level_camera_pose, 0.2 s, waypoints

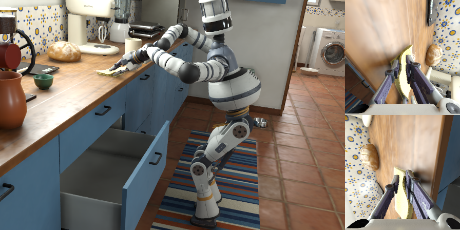R -201 416 1849, -80 57 20, 55 82 -14, 16. L -247 417 1683, -72 57 39, -50 -82 27, 16. Camera 1363, 3 35 94, 100 -9 0
R450604712420557520555582486016 L438604671428557539450418527016

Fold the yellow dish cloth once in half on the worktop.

R452603712 L441603670428558539449418527016
